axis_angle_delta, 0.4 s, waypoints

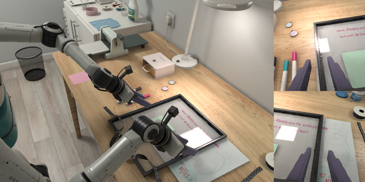R 652 -297 59, 71 1 -71, 2 -100 0, 42. L 637 0 58, 71 1 -71, 2 -100 1, 42. Camera 218 -731 756, 37 71 -61, 89 -46 0

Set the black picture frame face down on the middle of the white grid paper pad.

right position: 0.0 0.3 -2.9; rotation: 0.95 -0.14 0.29 0.3
left position: 0.0 0.2 -2.7; rotation: 0.93 0.31 0.21 0.6
